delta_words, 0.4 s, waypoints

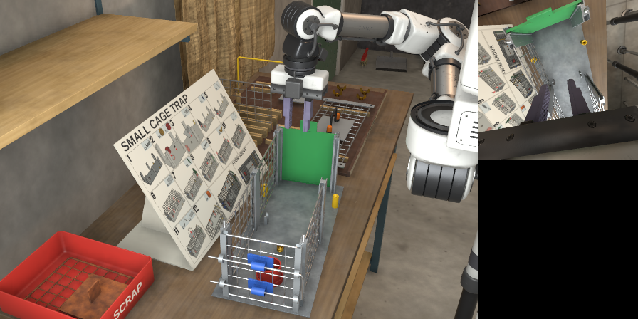R 114 508 1004, -1 100 0, 92 1 -40, 30. Base. Camera 732, -1 51 86, 100 2 0

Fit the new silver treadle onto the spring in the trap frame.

R near 1 B496425500
